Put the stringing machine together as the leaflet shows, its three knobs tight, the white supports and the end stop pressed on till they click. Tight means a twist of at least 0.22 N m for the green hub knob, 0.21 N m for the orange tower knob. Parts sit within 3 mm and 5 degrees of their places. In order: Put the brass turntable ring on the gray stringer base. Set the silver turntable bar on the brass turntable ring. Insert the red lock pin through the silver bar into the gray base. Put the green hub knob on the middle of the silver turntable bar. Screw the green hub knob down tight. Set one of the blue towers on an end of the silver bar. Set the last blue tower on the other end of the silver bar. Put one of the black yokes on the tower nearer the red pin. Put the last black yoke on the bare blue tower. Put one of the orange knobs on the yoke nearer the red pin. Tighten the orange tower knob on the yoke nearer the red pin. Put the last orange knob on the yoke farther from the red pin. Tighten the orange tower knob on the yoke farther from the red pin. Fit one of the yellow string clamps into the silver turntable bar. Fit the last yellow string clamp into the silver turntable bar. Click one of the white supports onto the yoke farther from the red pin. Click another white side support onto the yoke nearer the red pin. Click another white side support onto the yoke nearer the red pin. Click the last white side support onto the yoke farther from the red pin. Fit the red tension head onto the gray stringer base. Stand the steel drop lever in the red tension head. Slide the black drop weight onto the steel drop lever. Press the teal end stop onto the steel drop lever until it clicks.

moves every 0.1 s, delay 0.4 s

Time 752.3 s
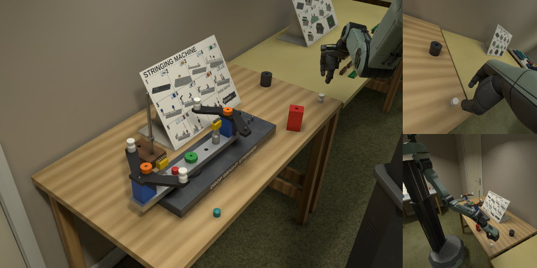C536 R627700615499600500495500600023t519527648i519586649m508552589r486548580e620627502

R500511500e499519498
hold
hold
hold
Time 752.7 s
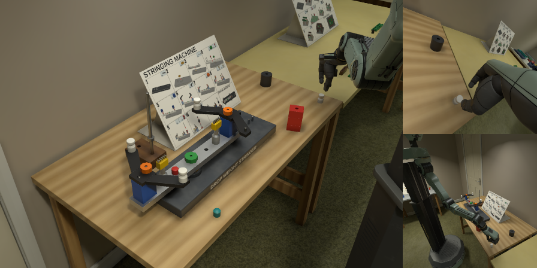C536 R627709615499600500495500600023t519527648i519586649m508552589r486548580e620636502

hold
R500502500
R499503499
R499504498
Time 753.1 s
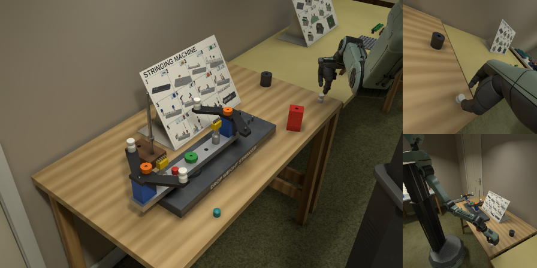C536 R627711615499600500495500600023t519527648i519586649m508552589r486548580e620641502

R500506498
R500508497
R499510497500500499500
R499511498
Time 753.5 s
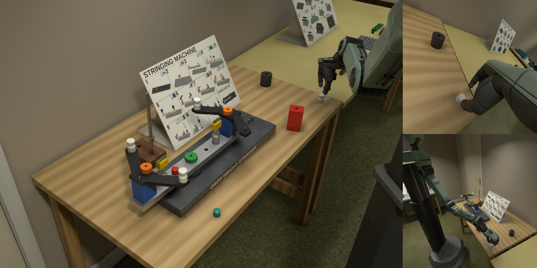C536 R627712615499600500495500600023t519527648i519586649m508552589r486548580e620641502

R499511499
R500511499
R500511499
R501509500
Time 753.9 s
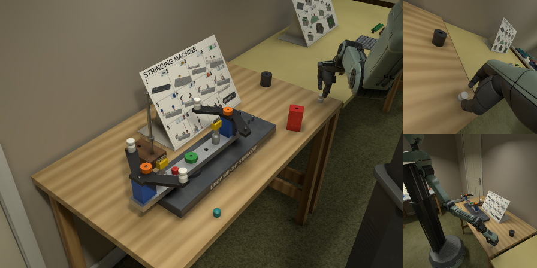C536 R626715614500600500495500600023t519527648i519586649m508552589r486548580e620642501

R501507500
R500505500
R499503500
hold
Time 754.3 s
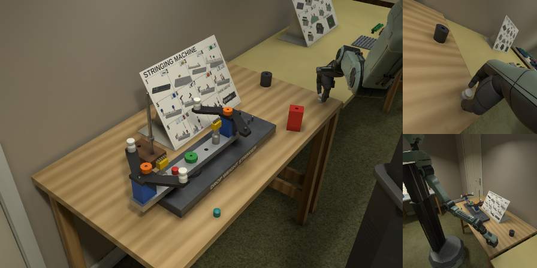C536 R626720614500600500495500600023t519527648i519586649m508552589r486548580e620641502

hold
hold
Rt500503500i500498500
Rt500504500i500497500
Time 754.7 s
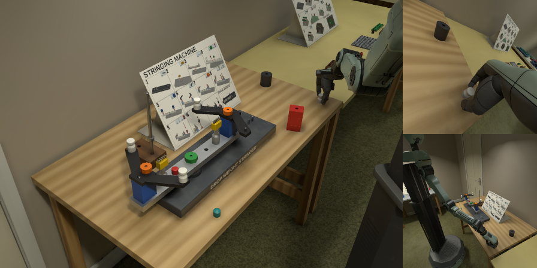C536 R626723614500600500495500600023t519527648i519586649m508552589r486548580e620640503

R500499500t500504500
Rt500503500i500497500
R500500500t500503500i500497500
Rt500503500i500497500
Rt500503500i500497500
Rt500503500i501497500
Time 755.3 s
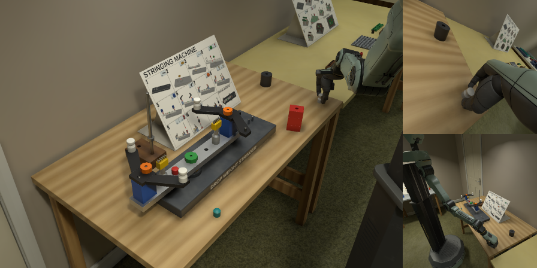C536 R626722614500600500495500600017t520531648i520583650m508552589r486548580e620640503

Rt500503500i501497500
Rt500503500i500497500
Rt500503500i500497500
Rt500503500i500497500
Rt499499500i500496500
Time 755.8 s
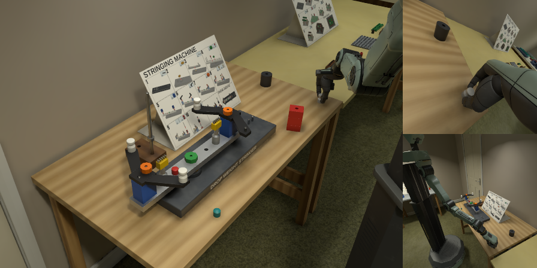C536 R626722614500600500495500600011t520535648i521579650m508552589r486548580e620640503

Rt500507498i501493498m500500499r500500499
Rt501517495i502485495m500500496r500500496
Rt503525491i504479492
Rt503521493i503483494m500500496r500500496
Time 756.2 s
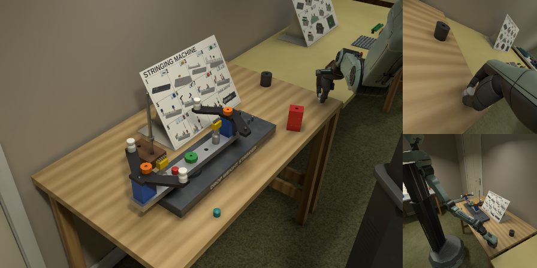C536 R626722614500600500495500600007t520538649i521577650m508552589r486548580e620640503

R500500500t502515495i502487496m500500496r500500497
Rt502509498i501491498m500500496r500500497
Rt501504499i500496499r500501498
hold
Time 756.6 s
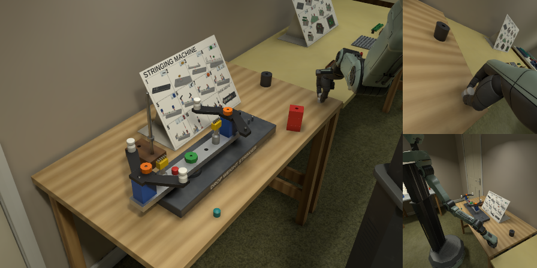C536 R626722614500600500495500600003t519541648i522574649m508552586r486548576e620640503

R500500500i500497499m500500502r500501501
Rr500500502
Rm500500502
Ri500495499
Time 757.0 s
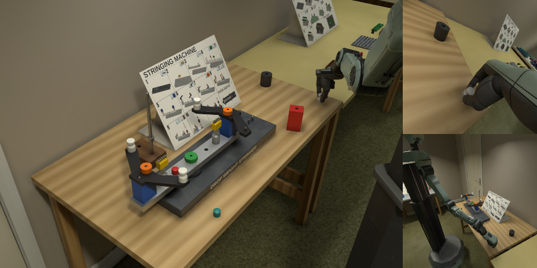C536 R626722614500600500495500600005t519539648i521575650m508552581r486549572e620640503

Rm500500501r500500501
hold
hold
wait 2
R500498500
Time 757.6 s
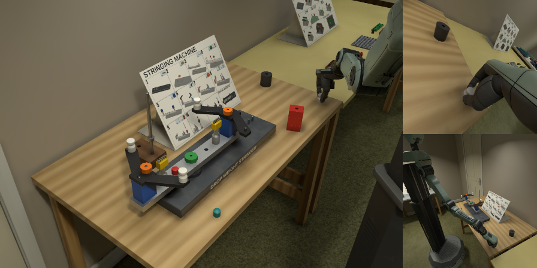C536 R626722614500600500495500600005t520540648i521576650m508552584r486549575e620640503

R500492500e500493499
R500485500e500484500
R500478500e500480499
R499475499e500482498
R499477499e500482498
R500481500e500480500
